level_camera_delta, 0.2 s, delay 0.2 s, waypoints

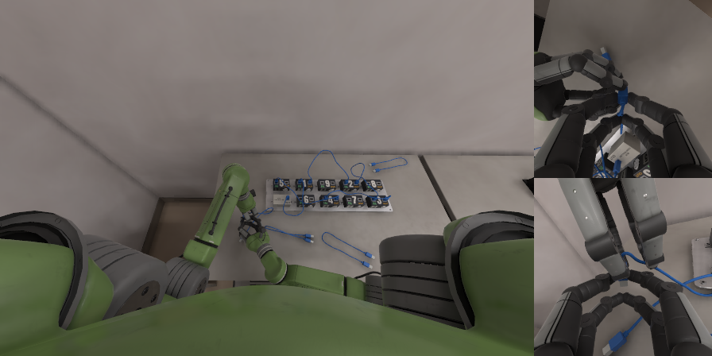R -94 763 219, -53 31 79, 84 34 43, 9, tips 19 -12 145, 18 13 145, -18 5 145, -18 -5 145. L -78 736 248, 9 99 -14, -52 16 84, 6, tips 18 10 145, 18 -12 143, -18 -6 147, -18 4 147. Base. Head 0 60. Camera 839, 0 87 50, 100 0 0

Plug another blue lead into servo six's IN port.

R500501501499500500505t500497500i500504500m500503500r500497500 L499499499500500500494t500472483i500535478m500543465r500457465 B500500500 E499500
